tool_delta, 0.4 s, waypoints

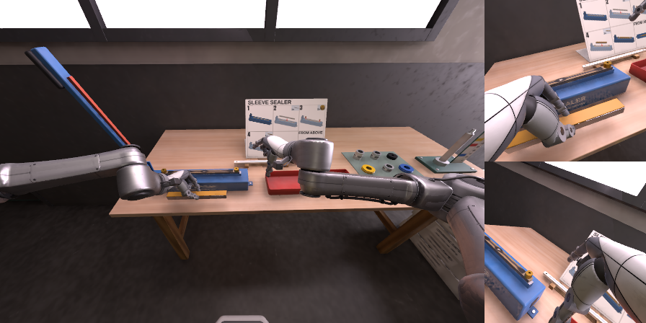R 69 385 465, -31 91 29, -31 -39 87, 74, tips 9 -10 133, 17 112 134, 6 47 80, -11 43 72. L -173 491 395, 44 90 1, 2 0 -100, 8, tips 16 -33 134, 17 -66 135, 7 -49 68, -11 -47 60. Base. Head 0 40. Camera 552, 0 65 76, 100 0 0

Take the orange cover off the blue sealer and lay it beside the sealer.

R500500500500500500499t500500500i500500500m500500500r500500501 L485501532500500500492t503468486i507533484m500500500r500500500 B500500500
